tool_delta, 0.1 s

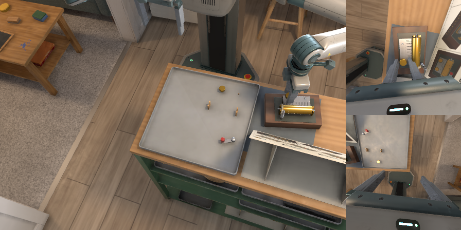R -141 769 764, 0 100 0, -90 0 43, 128. L 294 1014 595, 0 100 0, -2 0 -100, 34. Camera 1955, -12 87 47, 99 14 0

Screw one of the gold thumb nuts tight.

R500500500 L499500500500500500495
